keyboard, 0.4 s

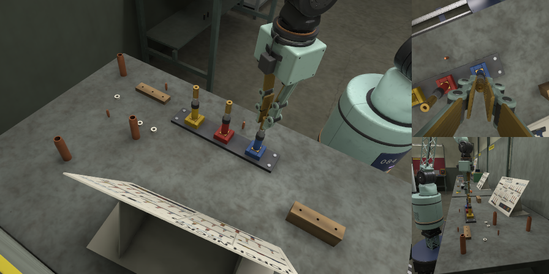R 194 535 527, 0 100 0, 49 0 -87, 16. Base. Camera 699, 5 76 65, 100 -6 0

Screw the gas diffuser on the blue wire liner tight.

> z11
